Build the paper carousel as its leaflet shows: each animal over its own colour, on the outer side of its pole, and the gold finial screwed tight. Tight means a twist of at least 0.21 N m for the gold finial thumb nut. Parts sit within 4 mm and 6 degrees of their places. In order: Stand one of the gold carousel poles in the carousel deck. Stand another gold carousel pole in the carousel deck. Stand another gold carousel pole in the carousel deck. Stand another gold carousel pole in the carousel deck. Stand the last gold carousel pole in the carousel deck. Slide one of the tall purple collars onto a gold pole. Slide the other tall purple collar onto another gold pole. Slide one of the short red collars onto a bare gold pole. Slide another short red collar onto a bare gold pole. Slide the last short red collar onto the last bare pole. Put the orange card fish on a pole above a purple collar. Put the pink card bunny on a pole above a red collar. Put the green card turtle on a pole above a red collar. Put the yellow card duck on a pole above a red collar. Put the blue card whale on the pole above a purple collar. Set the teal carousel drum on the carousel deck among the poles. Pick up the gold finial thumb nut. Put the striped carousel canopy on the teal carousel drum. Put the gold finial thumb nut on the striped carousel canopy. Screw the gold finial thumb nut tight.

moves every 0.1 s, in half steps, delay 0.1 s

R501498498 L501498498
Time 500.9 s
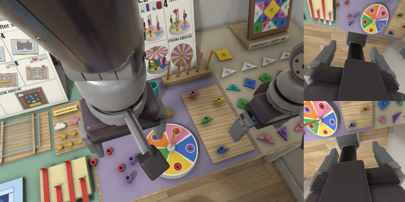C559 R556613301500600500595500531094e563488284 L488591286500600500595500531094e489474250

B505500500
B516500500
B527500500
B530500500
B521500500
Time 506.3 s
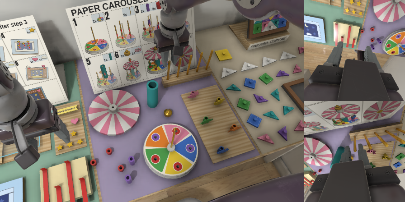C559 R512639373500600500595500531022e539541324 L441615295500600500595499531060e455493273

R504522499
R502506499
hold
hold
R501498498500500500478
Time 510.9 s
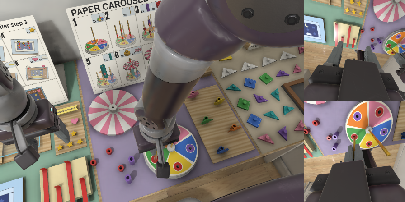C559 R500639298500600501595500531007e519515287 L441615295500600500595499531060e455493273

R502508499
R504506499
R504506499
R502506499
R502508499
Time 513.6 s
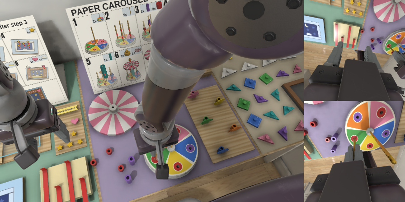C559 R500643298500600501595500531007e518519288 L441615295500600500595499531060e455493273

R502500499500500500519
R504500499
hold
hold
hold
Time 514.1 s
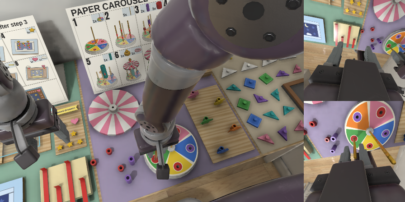C559 R500643298500600501595499531026e518519288 L441615295500600500595499531060e455493273

R502480501
R502454501
R500436500
R499434498
R499450498
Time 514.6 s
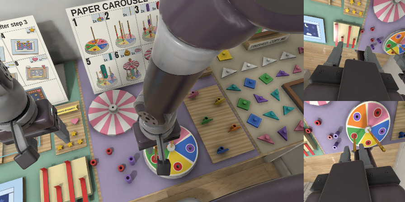C559 R500632298500600501595500531026e521509286 L441615295501600500595499531060e455493273

R501476498
R502494499
hold
hold
hold
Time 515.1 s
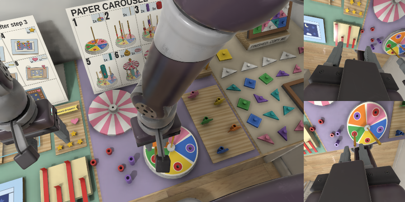C559 R500629298500600501595499531026e522507285 L441615295501600500595499531060e455493273

R502484507
R502468521
R507456543
R512456561498500499500
R520474576
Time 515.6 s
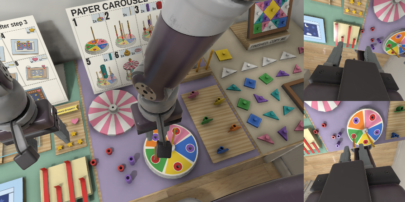C559 R501621307500600500595500531026e527502289 L441615295501600500595499531060e455493273

R526490584
R530500585
R531500583
R533502584502500501500
R532502586
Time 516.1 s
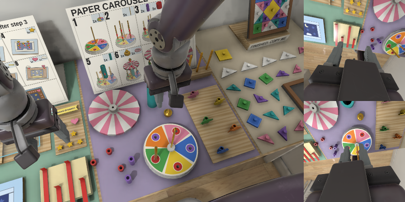C559 R508620329500600499595500531026e534505301 L441615295500600500595499531060e455493273

R530506587
R527508589
R528510587
R528512587
R526512586
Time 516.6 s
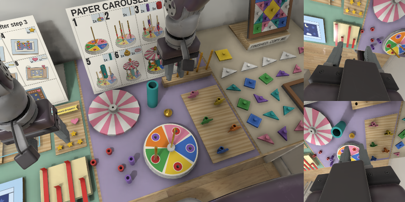C559 R515623352500600499595500531026e539513313 L441615295500600501595499531060e455493273

R524512586
R522512585
R520518583
R518536567
R513554549
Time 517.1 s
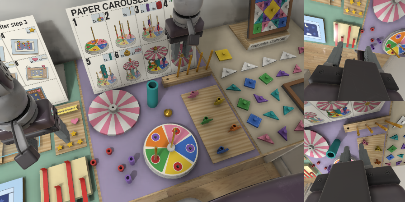C559 R520628373500600499595500531026e544528324 L441615295500600500595499531060e455493273

R508564525
R504566507
R502556499
R501542496
R501524498
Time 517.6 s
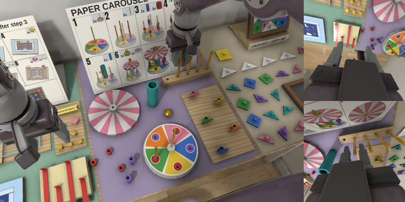C559 R521643377500600500595500531026e544544326 L441615295500600500595499531060e455493273

hold
hold
R503498497500500500474
hold
hold
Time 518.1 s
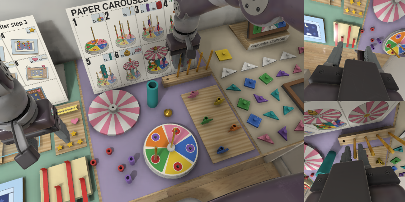C559 R522644376500600500595500531008e544545326 L441615295500600500595499531060e455493273

R501498498
hold
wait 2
R501478498
R501456496
R504428495
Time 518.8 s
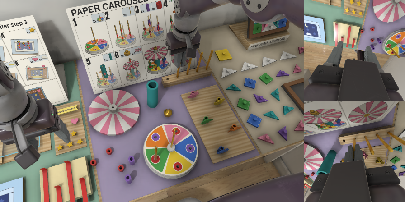C559 R521642377500600500595500531007e544543326 L441615295500600500595499531060e455493273

R504414487
R507434458
R510468426
R514492406
R514498400
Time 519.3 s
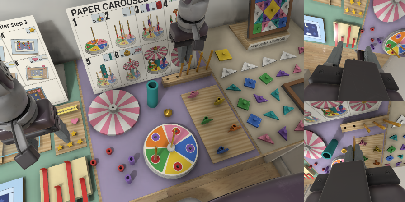C559 R523628366500600501595500531007e544523322 L441615295500600500595499531060e455493273

R514500398
R515500396
R515500396
R514498398
R516498399
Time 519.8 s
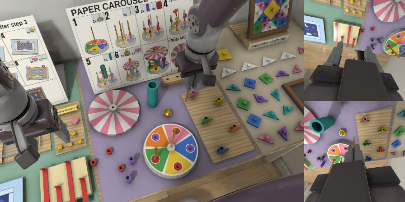C559 R526628337500600501595500531007e543509309 L441615295500600500595499531060e455493273

R517500397
R514502398
R512502399
R510500399
R500498402
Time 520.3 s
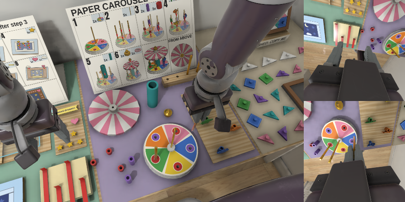C559 R529628311500600500595500531007e539503298 L441615295500600500595499531060e455493273

R475502412e470500444 Le499500502
R450508426
R442518440
R448526456
R470534475
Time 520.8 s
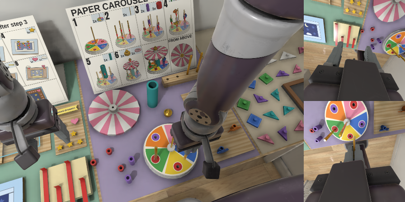C559 R519631295501600500595499531007e531505288 L441615295500600500595499531060e455493273

R491534489e490536493 Le499500502
R501522496
hold
hold
hold
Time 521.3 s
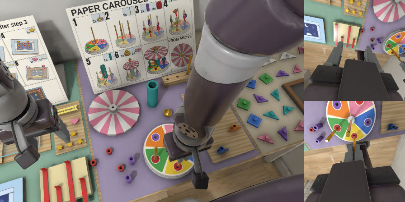C559 R517637293500600500595500531007e527511286 L441615295500600500595499531060e455493273

R500500500
R502502499
R502504499
Re507506496 Le499500502
R502502499
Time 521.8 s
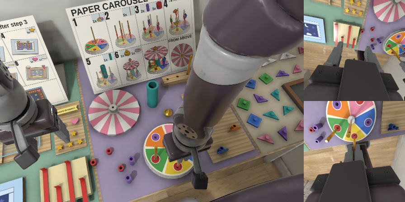C559 R517638293500600500595500531007e528512286 L441615295500600500595499531060e455493273

R502504499
R502508499
R502510499
R501508498
R501508498
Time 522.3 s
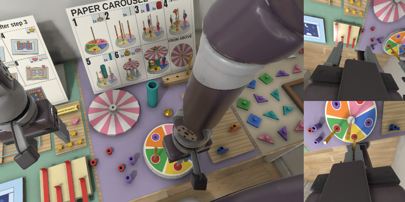C559 R517640293500600500595500531007e527514286 L441615295500600500595499531060e454493273

R502508499
R502508499e505510497 Le499500502
R502508499
R502508499
R502508499
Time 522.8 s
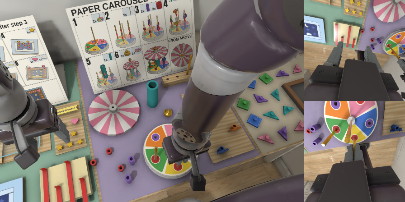C559 R517642292500600500595500531007e527516286 L441615295500600500595499531060e454493273

R502508499
R503508497
R502498499
hold
hold
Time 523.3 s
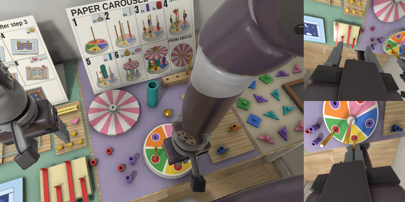C559 R517643292500600500595500531007e527517286 L441615295500600500595499531060e454493274

hold
hold
hold
R503498497500500500519
hold
hold
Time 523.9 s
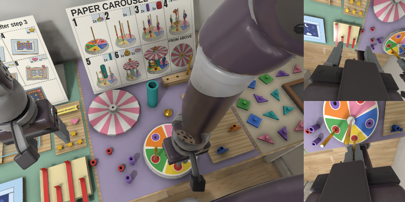C559 R517643292500600500595500531023e527517286 L441615295500600500595499531060e454493273

hold
R502494499
R502470501
R500446500
R500436500
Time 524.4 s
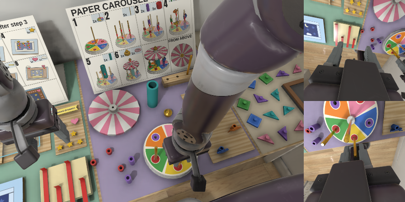C559 R517639292500600500595500531026e529512285 L441615295501600500595499531060e454493274

R502440499
R504464499
R502486499
hold
hold
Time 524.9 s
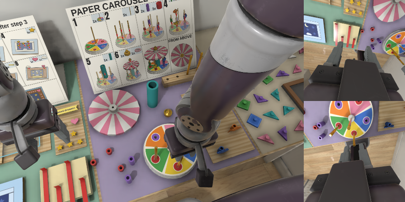C559 R517629292500600500595500531026e532505283 L441615295500600500595499531060e454493274

hold
R514486508
R528474520
R539466540
R541468561
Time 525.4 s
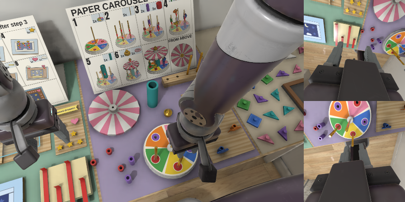C559 R520626295500600500595500531026e537501285 L441615295501600500595499531060e454493274

R536478579
R528490591
R523498596
R519500597
R515502594
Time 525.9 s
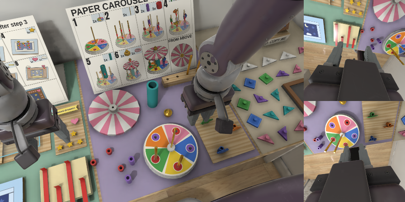C559 R527622317500600499595501531026e545501297 L441615295500600500595499531060e454493273

R513504595
R508508596
R506510597
R504510597
R503510599
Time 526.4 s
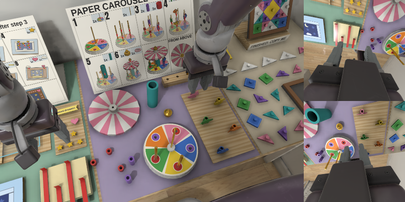C559 R530624343500600499595500531026e548510310 L441615295500600500595499531060e454493273

R503510599
R504508597
R505506595
R505508593
R506526581
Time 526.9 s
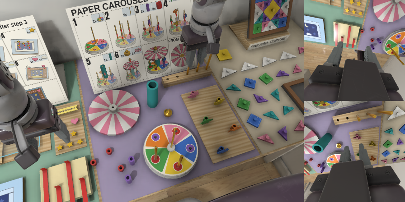C559 R531626368500600499595500531026e550524322 L441615295500600500595499531060e454493273

R505546564
R504562538
R500568515
R500560500
R501544498
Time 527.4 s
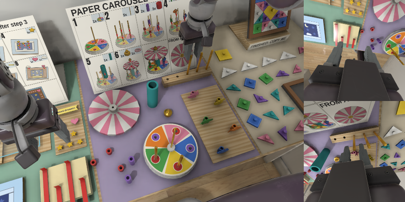C559 R531640380500600499595500531026e550543327 L441615295500600500595500531060e454493273

R501524498
hold
hold
hold
hold
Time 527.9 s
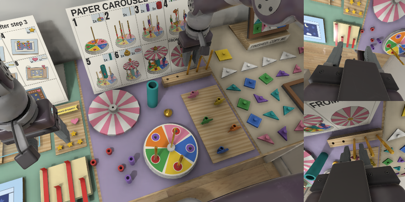C559 R531645380500600500595500531026e550546327 L441615295500600500595499531060e454493273

R501498498502500501474
hold
hold
hold
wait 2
R502480499
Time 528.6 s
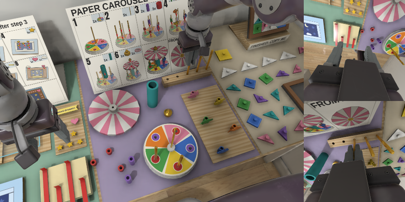C559 R531645380500600500595500531007e550546327 L441615295500600500595499531060e454493273

R502458499
R501432498
R498418491498500499500
R489434466
R477460440
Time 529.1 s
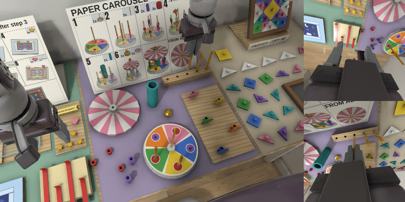C559 R531631379500600501595500531007e550534326 L441615295500600500595499531060e454493273

R470484421
R466496416
R466502414
R468502414
R470500413
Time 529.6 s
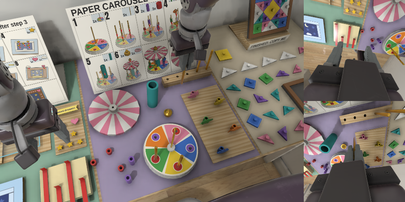C559 R522628359500600501595500531007e545521317 L441615295500600500595499531060e454493273

R470500413
R466500416
R460502420
R458506420
R456508419
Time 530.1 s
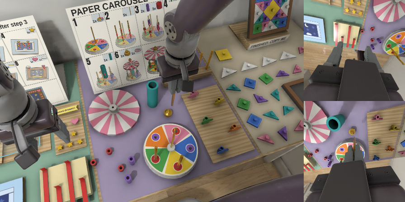C559 R511629335500600500595499531007e536514305 L441615295500600500595499531060e454493273

R457508417
R459506418
R466514430
R475524449
R487532471
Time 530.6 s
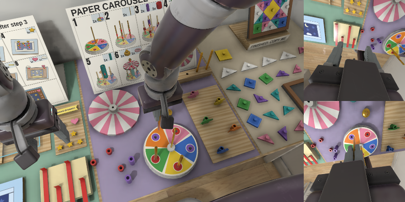C559 R501633317501600500595499531007e527515295 L441615295500600500595499531060e454493273

R495532488
R501520498
hold
hold
hold
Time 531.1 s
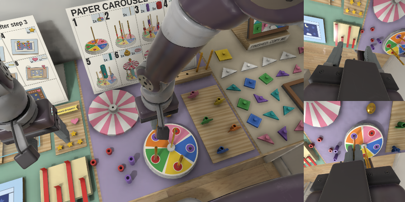C559 R500638316500600500595500531007e525518296 L441615295500600500595499531060e454493273

R501500498
R500502500
R499504502
R500504500
R502504499
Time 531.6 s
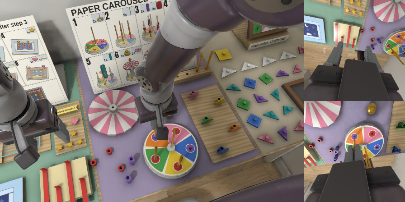C559 R500638316500600500595500531007e525519296 L441615295500600500595499531060e454493273

R502504499
R502506499
R502506499
R502508499
R502508499
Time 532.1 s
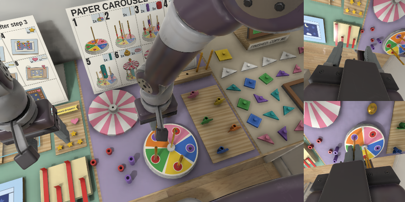C559 R500641316500600500595500531007e525521296 L441615295500600500595499531060e454493273

R502506501
R502506501
R502508499
R502508499
R502508499
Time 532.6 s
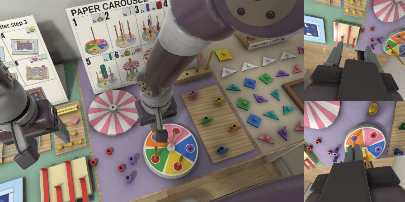C559 R500643316500600500595500531007e524523297 L441615295500600500595499531060e454493273

R502508499
R502498499
hold
hold
hold
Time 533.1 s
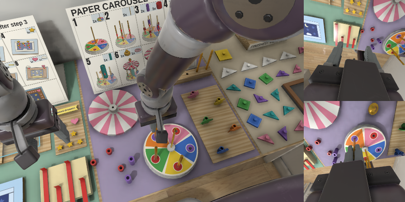C559 R500643316500600500595500531007e524523297 L441615295500600500595499531060e454493273

hold
hold
R502498499500500500519
hold
hold
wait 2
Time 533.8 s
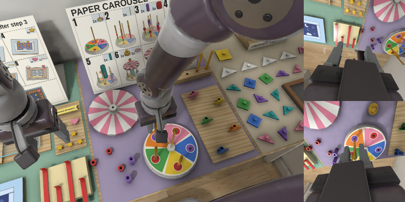C559 R500643316500600500595500531026e524523297 L441615295500600500595499531060e454493273

R502476499
R502450499
R502436499
R505436497
R505454497500500500500
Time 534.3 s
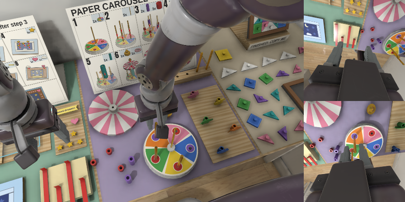C559 R500633316500600500595500531026e527514295 L441615295501600500595499531060e454493273

hold
hold
hold
R508492515
R516482533
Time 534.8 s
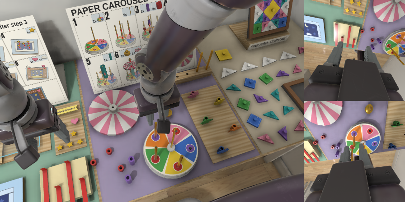C559 R500630316500600500595500531026e527512294 L441615295500600500595499531060e454493273

R526474555
R536474570
R545484577
R549496578
R551502579
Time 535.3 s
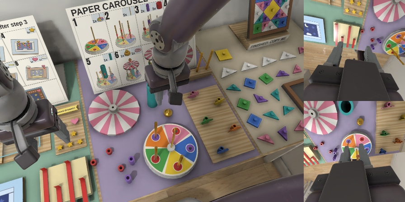C559 R507625331500600499595500531026e534510301 L441615295500600500595499531060e454493273

R551502579
R551500577
R551502577
R551502577
R549502576
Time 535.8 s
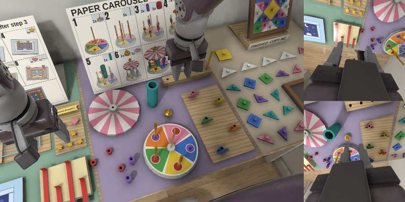C559 R520625351500600499595501531026e543515313 L441615295500600500595499531060e454493273

R551504577
R553504579
R553504579
R551508577
R542526564
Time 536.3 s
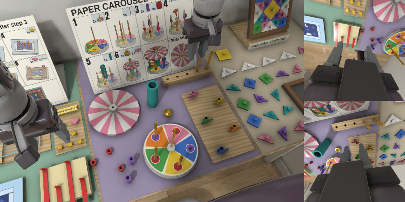C559 R535627374500600499595501531026e553526325 L441615295500600500595499531060e454493273

R532546548
R520560526
R508564508
R502556501
R499542498
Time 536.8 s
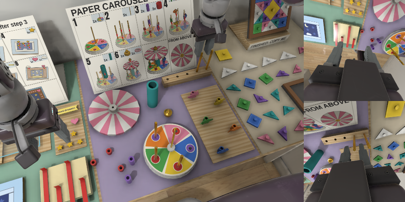C559 R541640383500600499595500531026e556543329 L441615295500600500595500531060e454493273

R499522498
hold
hold
hold
hold
R501498498500500500474
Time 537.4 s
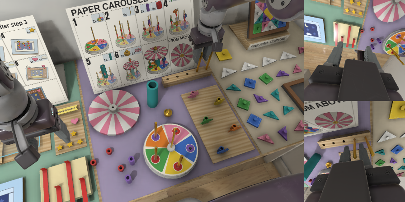C559 R541644383500600500595500531026e555546329 L441615295500600500595500531060e454493273

hold
hold
hold
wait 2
R503478497
R502456494
